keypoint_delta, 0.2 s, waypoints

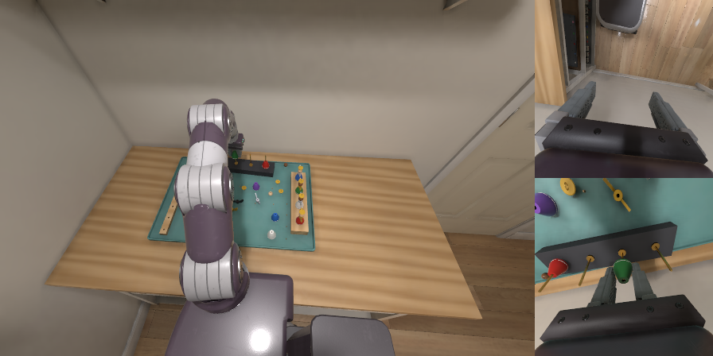R -141 690 673, 3 97 23, -99 0 15, 31. L -468 513 -132, 0 100 0, -7 0 -100, 94. Base. Head -86 52. Camera 1588, 0 79 61, 100 0 0

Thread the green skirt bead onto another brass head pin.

R500506500495501501504501499 L500500500 B500500500 E501500
